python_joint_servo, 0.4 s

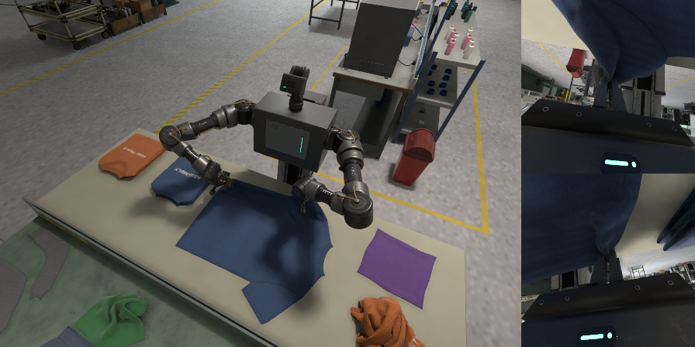R joints 87 38 -120 127 -68 21 -5, 231 -266 877, -67 0 -74, -1 -100 0, 6. L joints 92 25 -109 140 -61 30 21, 183 176 963, -70 5 -71, -9 -100 2, 5. Torso joints 753. Base. Camera 1097 334 2016, -63 -30 -72, -45 89 2
right.servo_j([1.525, 0.671, -2.098, 2.217, -1.194, 0.375, -0.087])
right.gripper.move(0.006)
left.servo_j([1.609, 0.434, -1.898, 2.451, -1.065, 0.520, 0.366])
left.gripper.move(0.005)
torso.move(0.753)
base.move(0.000, 0.000, 0.000)

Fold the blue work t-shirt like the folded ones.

right.servo_j([1.529, 0.658, -2.102, 2.163, -1.207, 0.426, -0.131])
right.gripper.move(0.007)
left.servo_j([1.641, 0.427, -1.930, 2.347, -1.098, 0.596, 0.250])
left.gripper.move(0.007)
